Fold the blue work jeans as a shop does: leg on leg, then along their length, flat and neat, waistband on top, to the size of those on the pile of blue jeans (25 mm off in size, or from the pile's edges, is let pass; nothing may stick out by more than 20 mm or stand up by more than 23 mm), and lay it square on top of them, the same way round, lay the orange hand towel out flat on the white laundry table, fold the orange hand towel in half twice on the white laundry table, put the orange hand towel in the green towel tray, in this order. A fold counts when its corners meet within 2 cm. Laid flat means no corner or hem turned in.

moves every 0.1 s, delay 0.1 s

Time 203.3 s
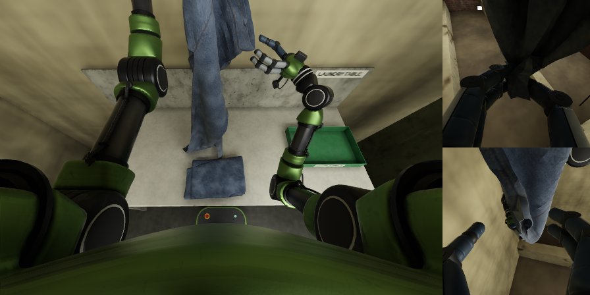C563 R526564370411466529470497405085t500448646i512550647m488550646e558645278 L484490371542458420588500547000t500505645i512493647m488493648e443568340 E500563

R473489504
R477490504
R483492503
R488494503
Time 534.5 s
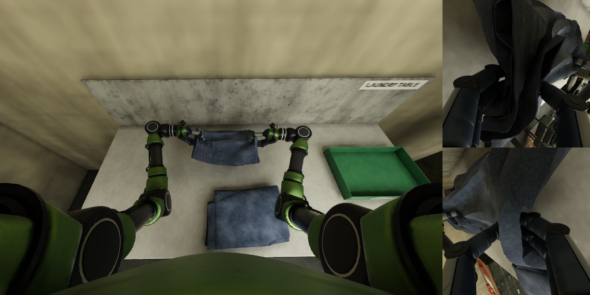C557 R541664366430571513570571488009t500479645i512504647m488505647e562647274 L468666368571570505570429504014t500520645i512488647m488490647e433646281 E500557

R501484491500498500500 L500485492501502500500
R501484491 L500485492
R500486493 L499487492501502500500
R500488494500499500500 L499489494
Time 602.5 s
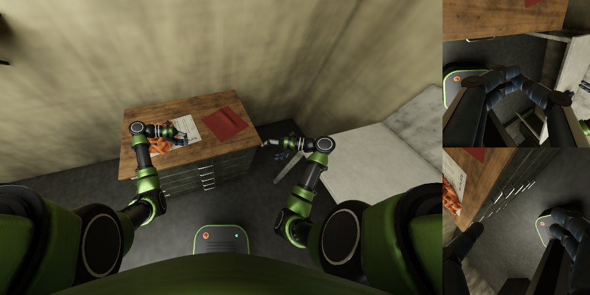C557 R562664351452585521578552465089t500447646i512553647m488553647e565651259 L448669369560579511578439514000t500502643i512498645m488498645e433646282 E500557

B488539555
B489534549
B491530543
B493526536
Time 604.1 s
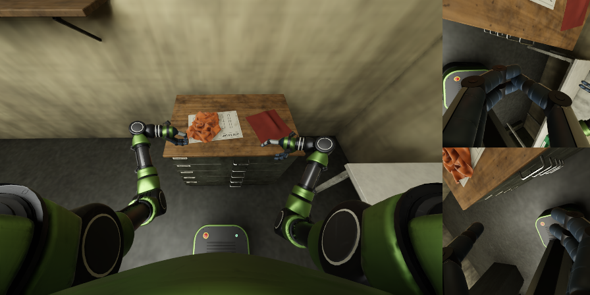C557 R562664351452585521578553465089t500447646i512553647m488553647e561651261 L447669369560579511578439514000t500502643i512498645m488498645e428646281 E500557

B519511500
B529516500
B537521501
B544526501
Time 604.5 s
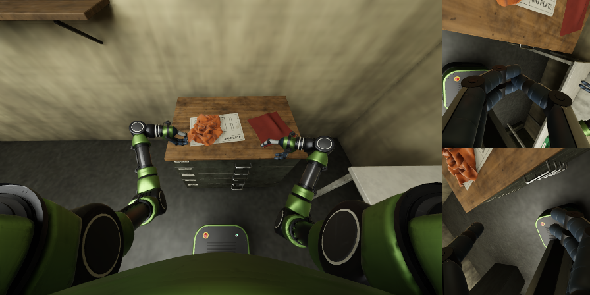C557 R562664352451585522577553466089t500447646i512553647m488553647e561651261 L447668371560579512578439514000t500502643i512498645m488498645e428646281 E500557

B549529501
B553530501
B554531501
B554531501
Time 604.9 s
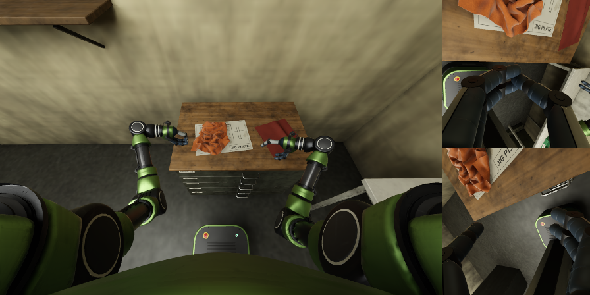C557 R562664351452585521578553465089t500447646i512553647m488553647e563651258 L447669370560579511578439514000t500502643i512498645m488498645e430645278 E500557

B552530501
B548527501
B541524500
B534520500
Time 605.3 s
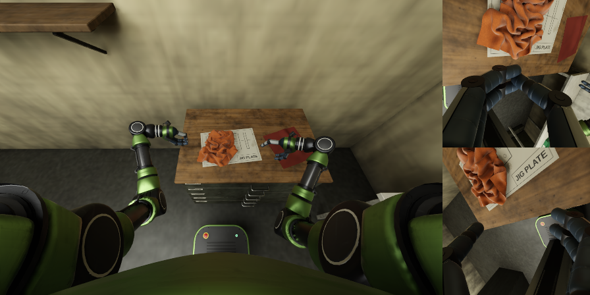C557 R562664351452585521578552465089t500447646i512553647m488553647e563651257 L448669369560579511578439514000t500502643i512498645m488498645e430646277 E500557

B526515500
B517510501
hold
hold
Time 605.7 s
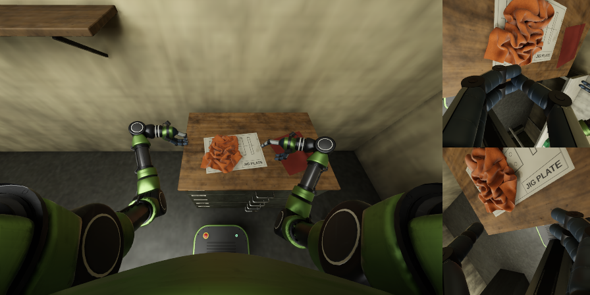C557 R562664350452585521578552465089t500447646i512553647m488553647e562651258 L448669368560579511578439514000t500502643i512498645m488498645e429646278 E500557

hold
hold
hold
hold
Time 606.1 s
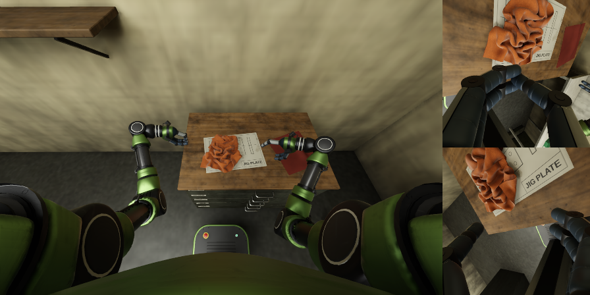C557 R562664351452585521578553466089t500447646i512553647m488553647e560651262 L447668370560579512578439514000t500502643i512498645m488498645e428646281 E500557

hold
hold
hold
hold
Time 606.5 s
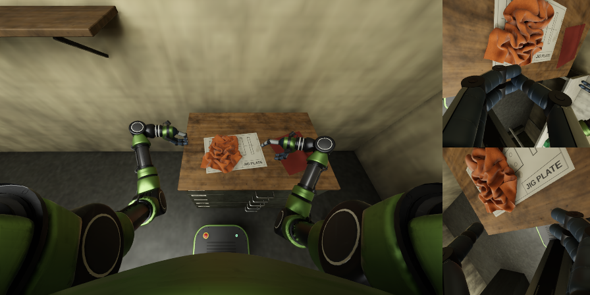C557 R562664351452585521578553465089t500447646i512553647m488553647e561651260 L447669369560579511578439514000t500502643i512498645m488498645e428646280 E500557

hold
hold
hold
R500501499 L500502499
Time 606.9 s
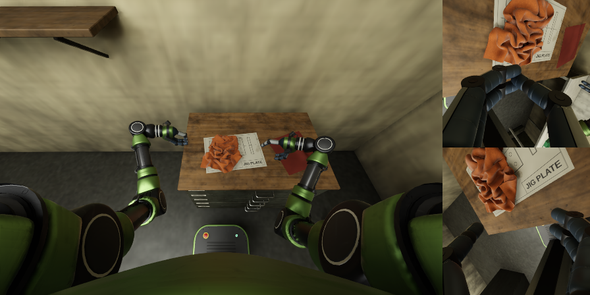C557 R562664351452585521578553465089t500447646i512553647m488553647e561651261 L447669370560579511578439514000t500502643i512498645m488498645e428646281 E500557

R500507499e500508501 L500507498e500507501
R500516498e500517501 L500516498e500516501
R500525498e500525500 L500525498e500524501
R500532499e500528500 L500532499e500527501
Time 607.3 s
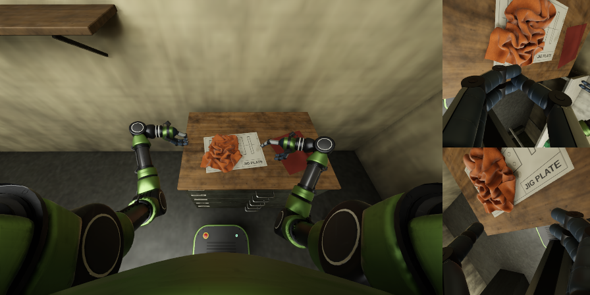C557 R562664351452585521578553465089t500447646i512553647m488553647e561650261 L447669369560579511578439514000t500502643i512498645m488498645e428645281 E500557

R500533499e500528500 L500532500e500528501
R500531499e500528500 L500531500e500528501
R500527499e500528501 L500527499e500528501
R500526499e500528501 L500526499e500528501
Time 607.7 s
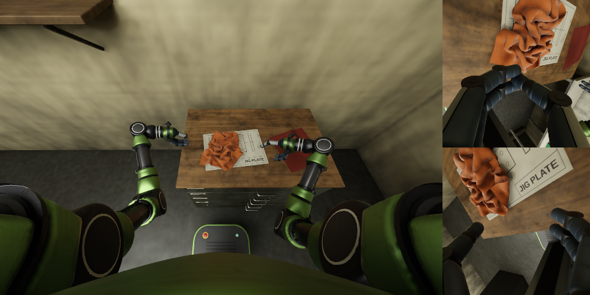C557 R562666351452585521578553465089t500447646i512553647m488553647e561650260 L447671369560579511578439514000t500502643i512498645m488498645e428645280 E500557

R500525499e501528502 L500525498e500528501
R500520499e501527503 L500520499e499527502
R500512499 L500512499
hold
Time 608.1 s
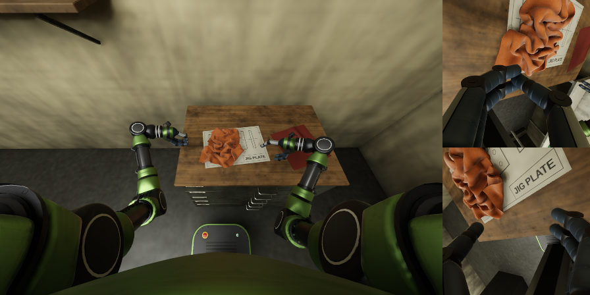C557 R562664351452585521578553465089t500447646i512553647m488553647e561650261 L447669369560579511578439514000t500502643i512498645m488498645e428645280 E500557

hold
hold
R494502502500500499500 L502502496500498501500
R488503507499501498500t500503500i500496500m500496500 L504503493499497503500t500495497i500503498m500503498
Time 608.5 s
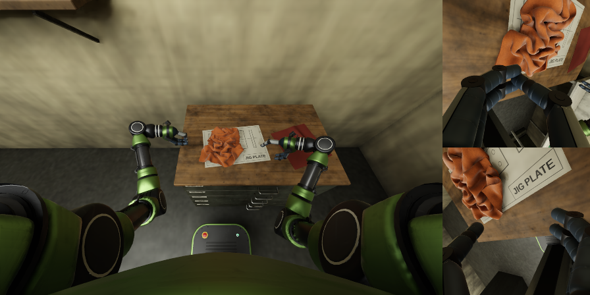C557 R562664351452585521578553465089t500447646i512553647m488553647e561651261 L447669369560579511578439514000t500502643i512498645m488498645e428646281 E500557

R479505513499502496500t500502500i500498500m500498500 L508506489498494506500t500508501i500492501m500493501
R472506517498502494500t500506500i500494500m500494500 L511508485498492508500t500508502i500493502
R464508522498503492500t500504500i500495500m500495500 L514511480497489510500t500517502i500485502m500485502
R458509526498503490500t500507500i500491500m500491500 L517512477497487512500t500507501i500494501m500494501
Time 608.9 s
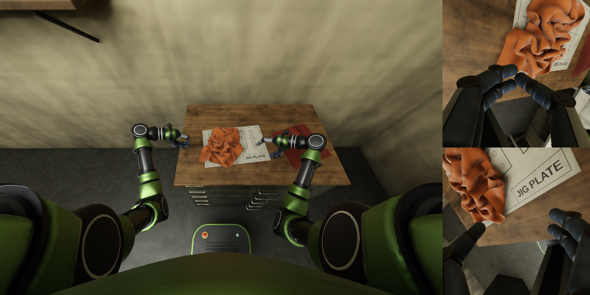C557 R555666356456588520579548463082t500450646i512549646m488549647e559651261 L450671366554583514581445520000t500508644i512492646m488492646e430648276 E500557

R453511529498504489500t500501500i500499500m500499500 L518513476496486513500t500512501i500489501m500489501
R451511531498504489500t500506499i500495500m500495500 L519513475496485514500t500504500i500496500m500496500
R450512532498504489500i500495500m500495500 L519514475496485514500t500511500i500489500m500489500
R450512533498504489500m500495500 L519514475496485513500t500517500i500483500m500483500
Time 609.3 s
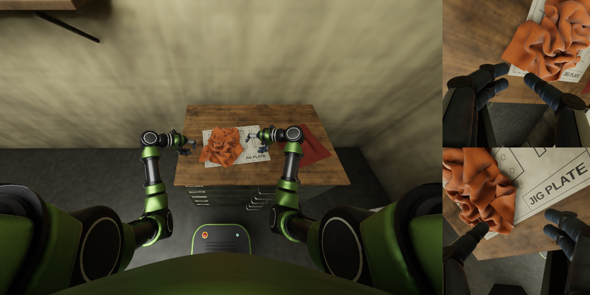C557 R541669366468593519583537459071t500455646i512544646m488544647e556651266 L455675359538591517584458536020t500519645i512482647m488482647e436652264 E500557

R454511529498504490500t500501500i500499500m500499500 L517512477497487512500t500519500i500481500m500481500
R459509525498503492500t500507500i500496500m500496500 L514511480497489511500
R468507519499503494500t500503500i500498500m500498500 L511508484498491508500
R476505514500502495500t500505500i500495500m500496500 L509506488499493506500
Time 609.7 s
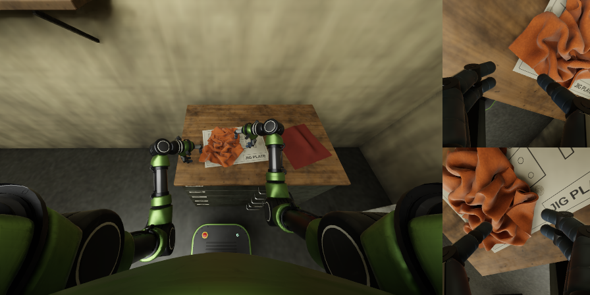C557 R527673375479596517585526454062t500461645i512540646m488539647e552649273 L460680352523596518582471549057t500538645i512464647m488464647e440653252 E500557

R486503508t500499500i500499500m500499500
L503501496500498502500
hold
R500500500500500500500
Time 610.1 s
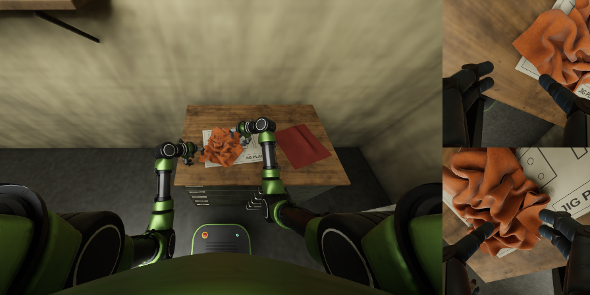C557 R522674378483597517585523453059t500461645i512537647m488537647e550648277 L462681349518597518581475553060t500539645i512462647m488463647e440653248 E500557

hold
hold
hold
R499501498499499499500 L500502500499500501500
R498504497498498498500t500503500i500497500m500497500 L500505502498500501500t500497500i500503500m500503500
